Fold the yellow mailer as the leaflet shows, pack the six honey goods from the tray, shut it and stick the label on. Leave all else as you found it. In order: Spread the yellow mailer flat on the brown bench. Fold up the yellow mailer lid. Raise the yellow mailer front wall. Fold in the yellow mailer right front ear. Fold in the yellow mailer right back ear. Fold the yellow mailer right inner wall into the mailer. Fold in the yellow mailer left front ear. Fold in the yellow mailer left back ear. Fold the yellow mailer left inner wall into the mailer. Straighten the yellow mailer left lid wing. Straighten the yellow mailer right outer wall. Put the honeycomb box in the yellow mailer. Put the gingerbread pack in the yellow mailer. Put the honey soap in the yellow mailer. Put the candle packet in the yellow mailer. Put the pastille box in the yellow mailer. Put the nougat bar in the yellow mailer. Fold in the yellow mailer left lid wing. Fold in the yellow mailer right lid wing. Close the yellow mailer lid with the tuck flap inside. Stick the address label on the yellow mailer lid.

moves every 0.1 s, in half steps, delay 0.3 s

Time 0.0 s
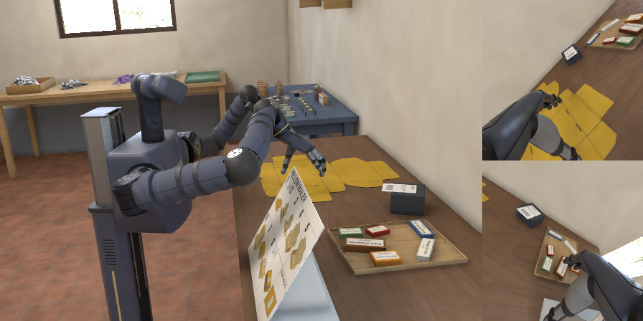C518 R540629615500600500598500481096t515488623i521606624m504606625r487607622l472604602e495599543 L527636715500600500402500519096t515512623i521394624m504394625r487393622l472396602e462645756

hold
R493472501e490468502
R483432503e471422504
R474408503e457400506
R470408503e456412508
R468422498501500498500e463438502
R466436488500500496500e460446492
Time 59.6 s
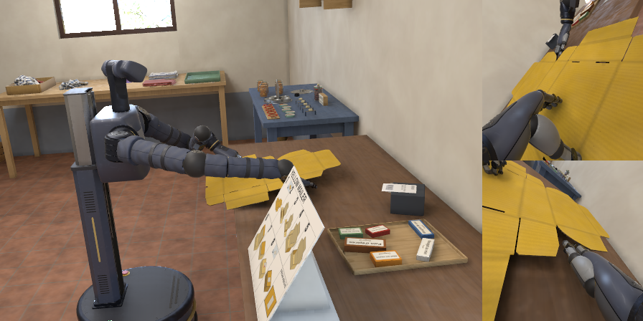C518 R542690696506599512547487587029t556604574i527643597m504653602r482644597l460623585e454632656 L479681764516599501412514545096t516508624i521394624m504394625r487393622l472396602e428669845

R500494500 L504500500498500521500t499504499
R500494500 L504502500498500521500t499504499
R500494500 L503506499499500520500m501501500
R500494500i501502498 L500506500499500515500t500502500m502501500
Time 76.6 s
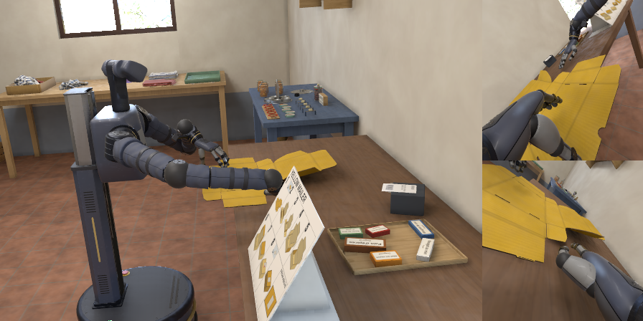C518 R525687677507598520533479592046t552588574i527643597m504655601r483646596l460623585e440634637 L459671761521597486420525554096t515512623i521394624m504393625r487393622l472396602e422671851

Rt499500500 Lt559431480i504471482m501471491r498479491l496494496
Lt538411460i505469476m501463482r496474486l492488490
Lt497418454m501470481r496473481l491486487
Lt479447468m500485488r497483486l492487486
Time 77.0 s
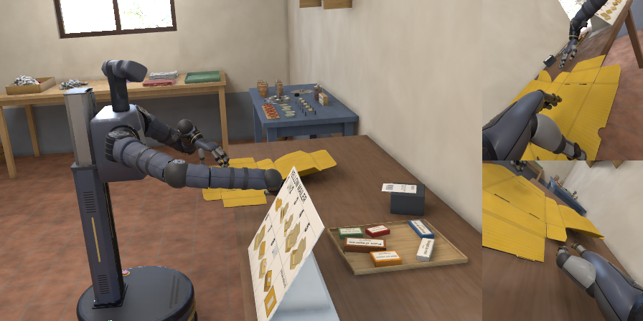C518 R525687677507598520533479592046t553588575i527643597m504655601r483646596l460623585e440634637 L459671761521597486420525554094t548492624i522383619m503383624r487388621l471395602e422671851

Rt501500500 Lt483477486m500493493r499489490l495491490
Lt490493496i500497496
Lt495498500 B501500500
Lt497498499 B510500500
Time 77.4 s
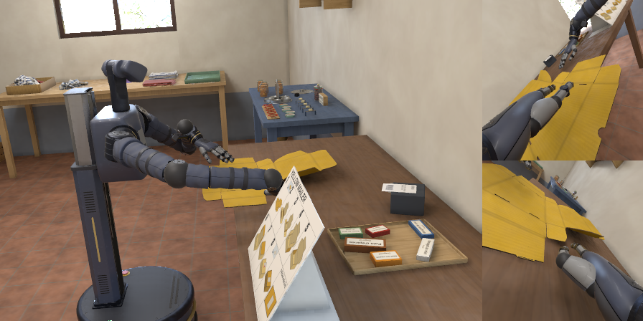C518 R525687677507598520533479592046t552588574i527643597m504655601r483646596l460623585e440634637 L459671761521597486420525554030t562400576i526360601m504349605r483358601l462381591e422671851

Lt499499500 B524500500
B536500500
B538500500
Lt501500500 B529500500
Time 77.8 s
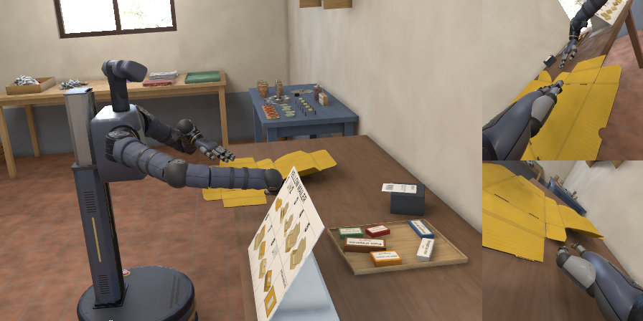C518 R528687677508598520533479592046t553588574i527643597m504655601r483646596l460623585e445634637 L461671761522597486420526554028t556396574i526360601m504347602r483355598l461379588e426671851

Lt501500500 B514500500
hold
Rt499500500 Lt498500500
Lt499500500
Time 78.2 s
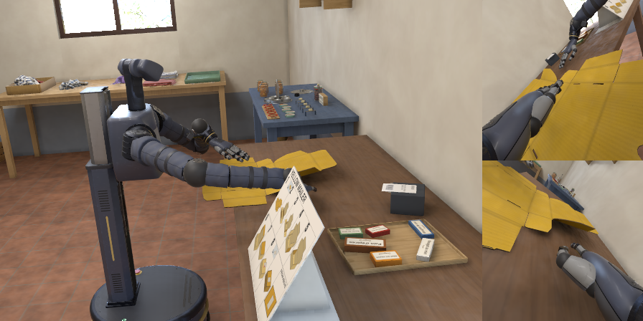C518 R543688679507598520533479592046t553588574i527643597m504655601r483646596l460623585e457634638 L477672762520597486420525554028t557396574i526360601m504347602r483355598l461379588e439671852

hold
hold
Rt501500500
hold
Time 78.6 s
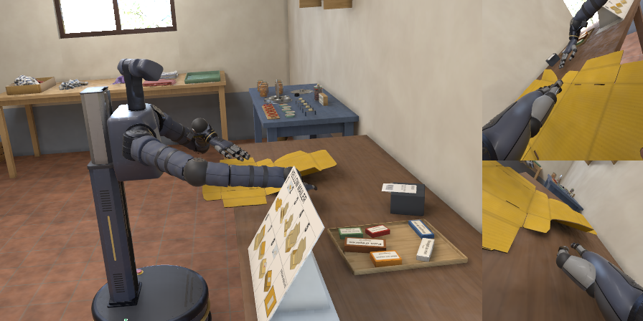C518 R542687678507598520533479592046t552588574i527643597m504655601r483646596l460623585e457634638 L476671762521597486420525554028t555396574i526360601m504347602r483355598l461379588e438671852

hold
R512518521505494498500 L491528500499504497500
R522534542511486496500 L480558499497508496500
R527536555512482497500 L481572502497508496500
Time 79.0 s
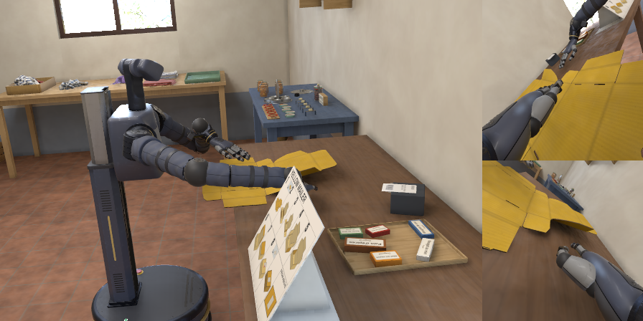C518 R542687678507598520533479592046t553588574i527643597m504655601r483646596l460623585e457634638 L476671762521597486420525554028t555396574i526360601m504347602r483355598l461379588e438671852

R528526558510482498500 L488570501497508496500
R524516561508482497500 L494570499
R521510561508484497500 L496566500l499498497
R514506558505488498500t499500500 L497548501
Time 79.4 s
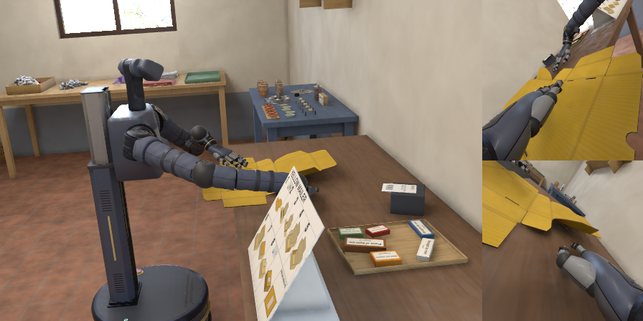C518 R547693688507596528524471593046t553588574i527643597m504655601r483646596l460623585e466640652 L473683762523596483423528557028t555396574i526360601m504347602r483355598l461379588e426676857

R508504553504494500500 L499526502
R502504546 L500514500
R498504546 L498514499500500500500i501498497l500498497
R498502541 Li501498497m500501500
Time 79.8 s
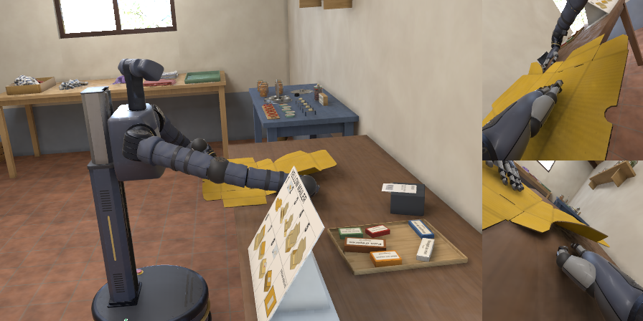C518 R550695701505594533513466593046t553588574i527643597m504655601r483646596l460623585e473642668 L472695762523596482424529558028t555396574i526359600m504347602r483355598l460379588e419679859

R497500539t501500500 L500508500m500501500r500502502
R498500532 Li501499498m500502502r500503503
R499500524 Li501499498r500502502
R500500513 Li501499497m500500501r499500500
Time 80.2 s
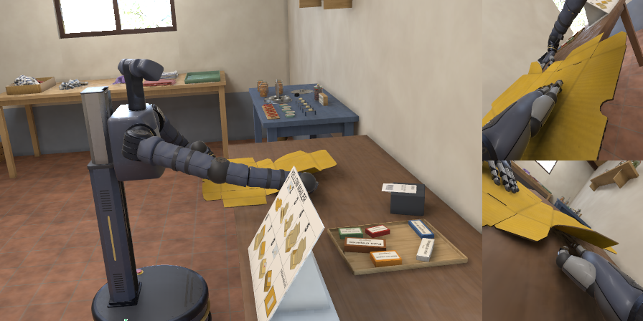C518 R550696710504594534513466593046t552588574i527643597m504655601r483646596l460623585e472643667 L472696762524595481425531558030t555396574i526357597m504345600r483354597l461379588e418679859

Li501499497m501502502r499500499
Li501500497m501502503r499500499
Li502499496m501503504
Li501500497m500503504
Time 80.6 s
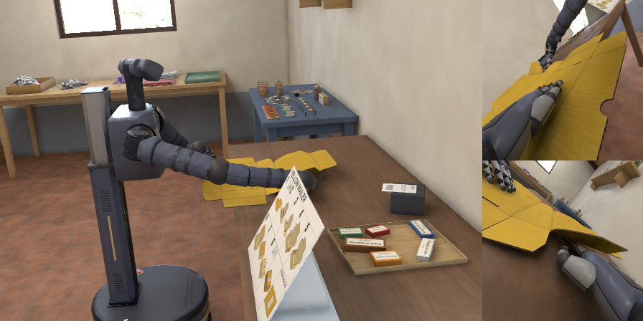C518 R550696715504594534513466593046t553588574i527643597m504655601r483646596l460623585e472644667 L472696762525595481425531558030t555396574i526356597m504345600r483354597l461379588e417679859

Li501501499m500503503r500501501
L500506500i499501502
L500508500i499501504m500504504
R498490499500498500500 L500512500i499501503m500505506r500502502
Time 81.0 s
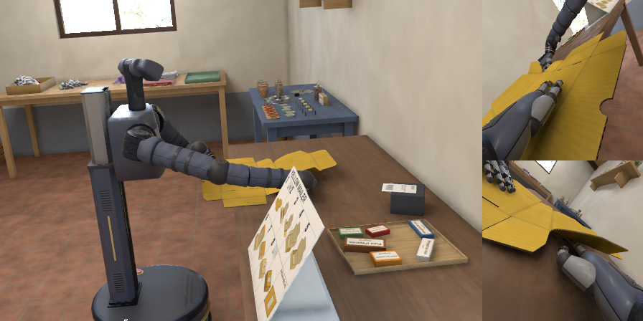C518 R550696715504594534513466593046t553588574i527643597m504655601r483646596l460623585e472644667 L472696762524595481425531558031t555396574i528356593m504345600r482354596l461379588e418679859

R496472498503496499500 L500514500i499501502
R496460500 L500514500i500502502
R493460501504496500500 Lm501506507l499498496
R490460502504494500500i499501499 Lm501507508r501504505
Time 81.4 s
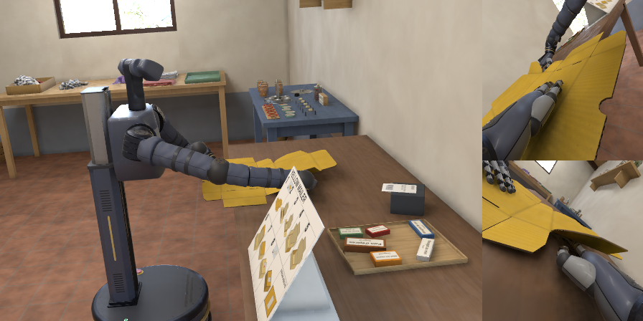C518 R549694715504594534512465593046t553588574i527643597m504655601r483646596l460623585e472643666 L472697762525595481425532558031t555396574i527355595m504345599r482354596l461379588e417679860

R488460501504492500500 Li500502503l499498496
R486460502504492500500i499502498 Lm501508509r501502503l500498496
R481462502504492500500 Lr501502503l500498497
R479464501504490502500i500501498e495482482 Li499503504m501508509
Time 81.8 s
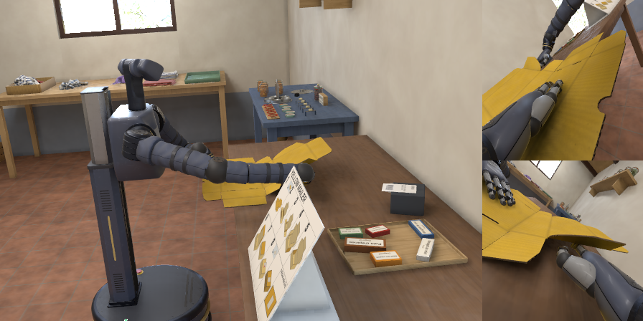C518 R547685715504593537509463592046t553588574i527643597m504655601r483646596l460623585e471640661 L472697762526595480425533558031t555396574i527356595m504345600r482355596l460379587e416680860

R478464500504488502500i502503495e496480485 Ll500498498
R476466499502488501500i503504493 Lm501509509r501503503
R473470500502488501500i504503495 Li500502503r501503504
R471470499503488499500i504500500 Li500502502m501509509
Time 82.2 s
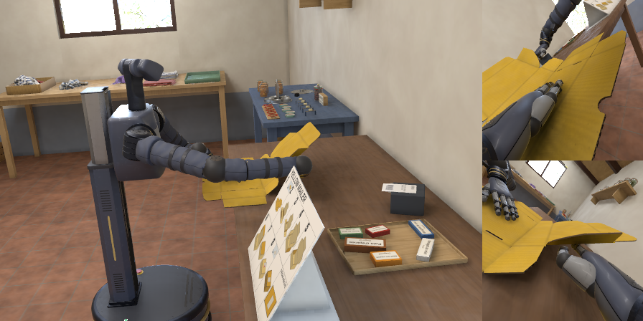C518 R543677715501592539503460592046t553588574i525644597m504655601r483646596l460623585e470637657 L472697762526594480425533558031t555396574i527356596m504345600r482354597l461379587e416680860

R469472500502488501500i503497505
R467476499500488500500i501495507 Li499502503m501509510r500501502
R463480498500488500500i499495507
R461484497500488500500i498495507 Li499503503r500503503
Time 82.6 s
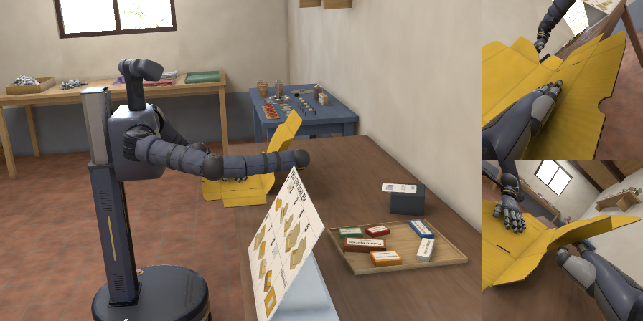C518 R537670715498591541494459591047t553588574i528646593m504655601r483646596l460623585e468635653 L472697762527594480425533558030t555396574i527356596m504346601r482355597l460377585e416680860

R461488497498490499500i498497503 Li500502502m500510510r500502502
R460494496496490500500i501500499e482490473 Lr500503503
R458496495496490500500i504505494e480488473 Li500503503r500501501
R469496496i507505493
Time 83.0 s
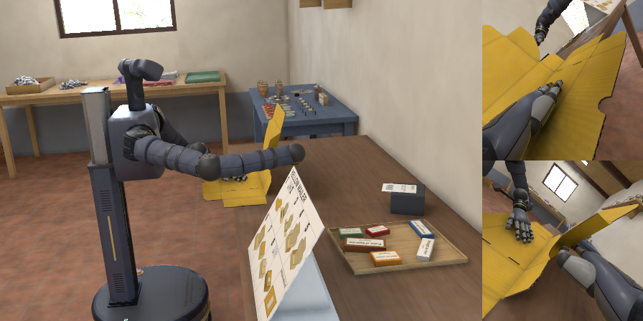C518 R529666715494592540487460591044t553588574i525640601m504655601r483646596l460623585e465634648 L472697762527594480425533558030t555396574i527356597m504346601r482355598l460377585e416680860

R485498499498496499500i508506492 Lm501509509
Ri508506491
Lr501501500
R500500500i503503497 Lr501501499
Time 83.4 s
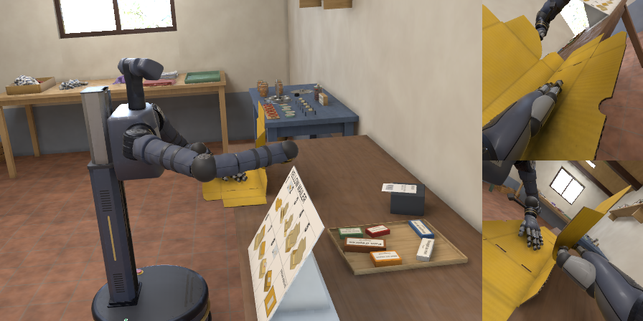C518 R521665714493593537483462591046t553588574i527643597m504655601r483646596l460623585e462632643 L472696761527594480426533558029t555396574i527357597m504347602r482356599l460377585e416679860

Ri498499503 Li500502502
R492500498500500500500i494496507 Lr500500498
R476502499498502499500i491491511 Lr500502499
R462504500498504499500i493490511 Lr500502500
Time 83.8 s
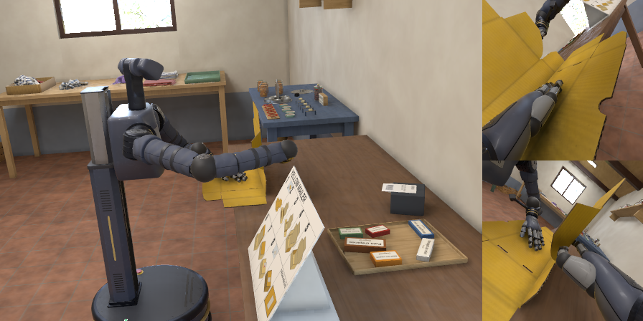C518 R521665714492593536482463591048t553588574i531648591m504655601r483646596l460623585e462632643 L472697761527594480425533558029t555396574i527357597m504346602r482355598l460377585e416679860

R459506498498504499500i499494506 Lr500501500
R461508497496504498500t505501498i506501499 Lm501510511r500500501
R461508497496504498500t506502499i513504494
R461510497494506499500t504503499i514504494
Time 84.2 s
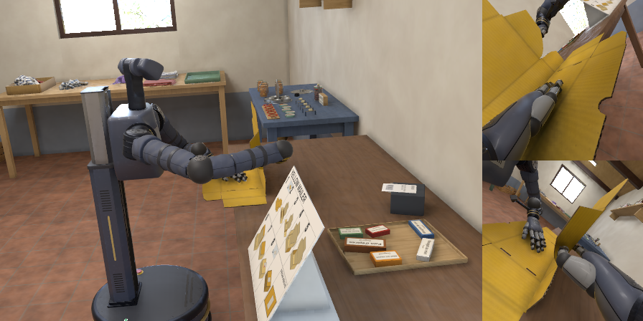C518 R516665714493593536485464592044t553588574i520639602m504655601r483646596l460623585e456632637 L472697761526594480425533558030t555396574i527356596m504346601r483357596l460377585e416679860

R462510495492506498500t504501500i514504493 Lm501510510r500501502
R461510492490506497500t497499500i510506490e471484473 Li499503504m501509510
R461510492489508499500t495498501i503506492 Lm501510510r500501502
R463512493489508499500i494502498 Lr500502503
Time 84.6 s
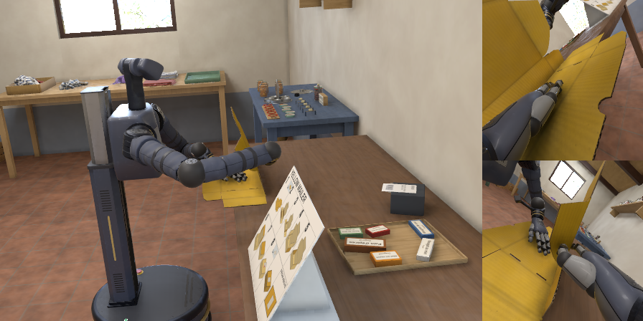C518 R507667713496595532489468594043t558590573i531642597m504655601r483646596l460623585e450632631 L472697762526594480425533558030t555396574i527356596m504346601r483356596l460377585e416679860

R466516492489508499500i486497506 L499514502i500503504m502509509r500502504
R466520492489508499500i486496506 Lm502511510r500501502
R468522493487508498500t500499500i486496506 Li500502502m502511511r500502503
R476518495489506499500t503500497i494494507 Li500503503r500501501
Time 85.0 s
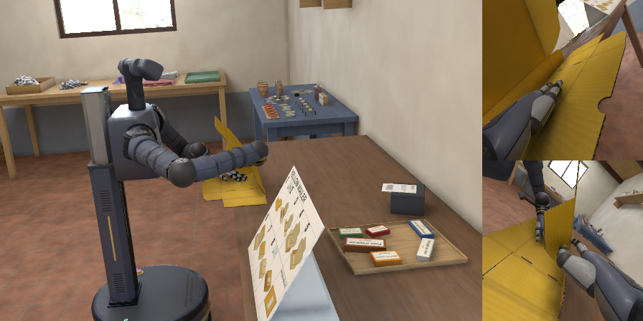C518 R499670711498597525494475597048t554589574i531649589m504655601r483646596l460623585e443629626 L472697762527594480425533558030t555396574i526356597m504346601r483356597l460377585e416679860

R490510497t506500498i504494508
Ri512491511 Lm501512511
Rt499500500i512491509
Rt496499502i512495505 Lm501512512
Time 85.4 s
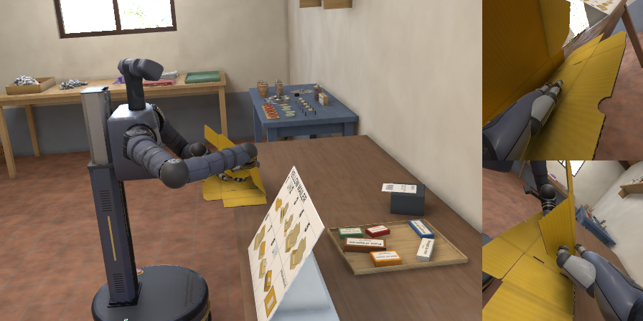C518 R493673710500598518500482598046t554588573i517645595m503655601r483646596l460623585e440629623 L472697762527594480425533558030t555396574i527356597m504346601r483355597l460377585e416679860

Ri513500498 Li500503503m501512512
Rt499500502i512502495 Lm501513513r499501502
Rt500500501i509504493 Lm501512512
R499500502500498500500t499500500i502505492
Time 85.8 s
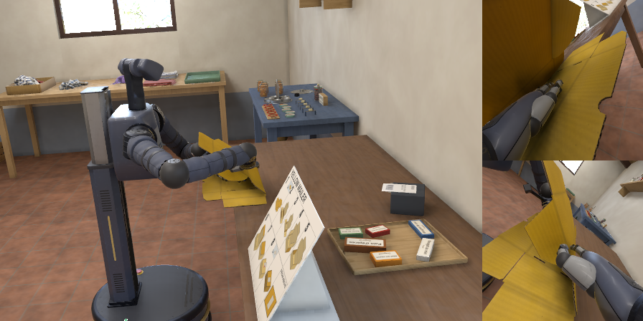C518 R494674710500598518500482598044t555588573i527640601m504655601r483646596l460623585e440629623 L472697762527594480425533558030t555396574i527356597m504346601r483355597l460377585e416679860

R512492503504494500500i493505494 Lr500504504
R530482508511490501500i487502499 Lr500505505
R541478511513488500500i486496506 Lm501512512r500504504
R546480511513488500500i487496506 Lm501512512r500501500
